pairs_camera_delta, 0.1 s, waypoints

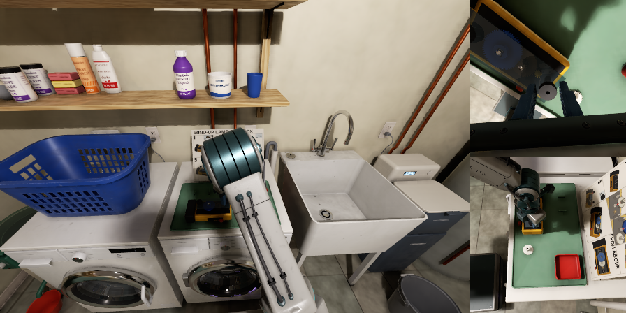R -35 198 802, 0 82 57, 70 -40 58, 33. Base. Camera 717, 0 -82 -57

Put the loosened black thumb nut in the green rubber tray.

position x=+0 y=+0 z=+0 rotation rx=+0.0 ry=-3.7 rz=-2.6 grip=-19 | base forward=+0 left=+0 turn_left=+0.0
